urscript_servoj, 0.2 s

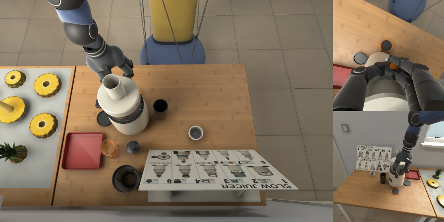R joints 123 42 -123 118 -62 21 57, 677 -190 192, -3 16 -99, -29 94 16, 0, tips 0 -6 174, 15 14 178, -15 0 173. Torso joints 604. Base. Camera 1046 -14 855, -35 -2 -94, -1 100 -2
servoj([2.1517, 0.7302, -2.1538, 2.0508, -1.0758, 0.3654, 0.9966])
rq_move(255)
set_thumb([0.000, -0.006, 0.174])
set_index([0.015, 0.014, 0.178])
set_middle([-0.015, 0.000, 0.173])
set_torso([0.604])
set_base([0.000, 0.000, 0.0000])

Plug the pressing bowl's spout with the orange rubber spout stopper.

servoj([2.1483, 0.7304, -2.1541, 2.0530, -1.0747, 0.3629, 0.9979])
set_thumb([0.000, 0.004, 0.169])
set_index([0.015, 0.002, 0.172])
set_middle([-0.015, -0.003, 0.172])
